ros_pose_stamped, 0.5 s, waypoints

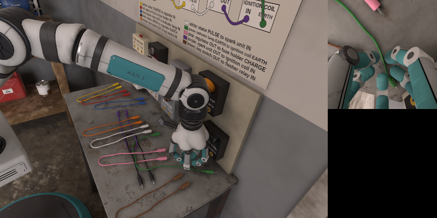R 520 -463 44, 6 -4 -100, 76 -64 7, 24, tips 0 -20 147, 18 -7 147, 12 16 146, -11 16 146, -19 -6 147. Base. Camera 145 -693 553, 59 55 -59, 71 -70 5
pose: {position: {x: 0.5203, y: -0.4635, z: 0.0438}, orientation: {x: 0.906, y: 0.421, z: 0.016, w: 0.031}}
gripper: {position: 0.0235}
thumb: {thumb_x: 0.0000, thumb_y: -0.0200, thumb_z: 0.1466}
index: {index_x: 0.0184, index_y: -0.0065, index_z: 0.1466}
middle: {middle_x: 0.0117, middle_y: 0.0159, middle_z: 0.1463}
ring: {ring_x: -0.0113, ring_y: 0.0159, ring_z: 0.1462}
little: {little_x: -0.0188, little_y: -0.0061, little_z: 0.1468}
base: {forward: 0.0000, left: 0.0000, turn_left: 0.000}

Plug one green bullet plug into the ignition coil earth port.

pose: {position: {x: 0.5218, y: -0.4628, z: 0.0223}, orientation: {x: 0.910, y: 0.413, z: 0.013, w: 0.025}}
gripper: {position: 0.0234}
thumb: {thumb_x: 0.0000, thumb_y: -0.0198, thumb_z: 0.1465}
index: {index_x: 0.0188, index_y: -0.0065, index_z: 0.1468}
middle: {middle_x: 0.0116, middle_y: 0.0165, middle_z: 0.1468}
ring: {ring_x: -0.0113, ring_y: 0.0157, ring_z: 0.1467}
little: {little_x: -0.0192, little_y: -0.0061, little_z: 0.1469}
